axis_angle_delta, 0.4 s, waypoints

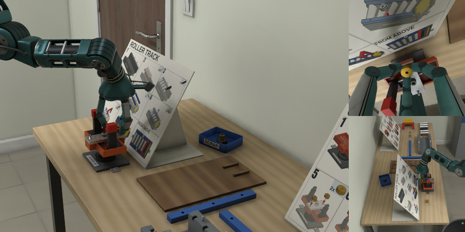R 300 -398 95, -1 0 -100, -98 -21 1, 24, tips 0 -21 152, 17 10 152, -17 10 152. Base. Camera -615 -1254 646, 75 54 -38, 59 -81 1

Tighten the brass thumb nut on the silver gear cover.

position: 0.0 -0.1 0.0; rotation: 0.01 -0.01 1.00 50.5; gripper: 3.0; thumb: 0.0 -0.2 0.0; index: 0.3 0.2 0.0; middle: -0.2 0.1 0.0
base: 0.0 0.0 -0.1
